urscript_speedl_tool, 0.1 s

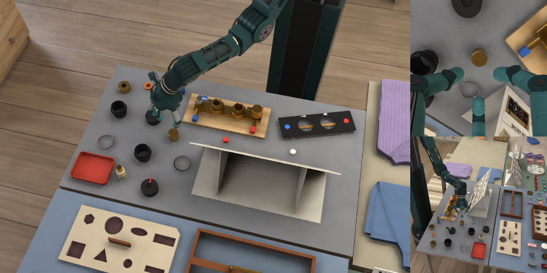R -157 1186 811, 0 100 0, 100 0 4, 46, tips 0 -31 153, 27 16 152, -27 16 152. Base. Camera 1321, -3 85 53, 100 3 0

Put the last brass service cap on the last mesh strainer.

speedl(in_tool([0.002, 0.003, 0.066, 0.00, 0.00, 0.00]), a=5)
rq_move(176)
set_thumb([0.000, 0.000, 0.000])
set_index([0.000, 0.000, 0.000])
set_middle([0.000, 0.000, 0.000])
set_base([0.000, 0.000, 0.00])
